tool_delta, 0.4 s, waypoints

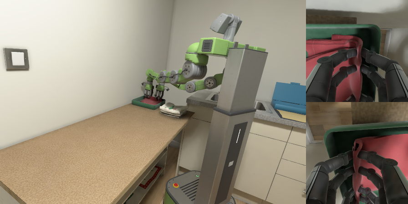R 94 417 1570, -11 99 3, -47 -2 -88, 2, tips 18 -11 145, 18 7 143, -18 8 144, -18 -10 145. L -7 419 1623, -1 98 20, 46 -18 87, 1, tips 19 11 145, 18 -6 143, -18 -6 143, -18 11 146. Base. Camera 466, 3 28 96, 100 -10 0

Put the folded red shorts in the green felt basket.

R500499501501500501498t501521489i500475485m500473484r500530483 L501501501500500500499t499480489i500525486m500526485r500469482 B500500500
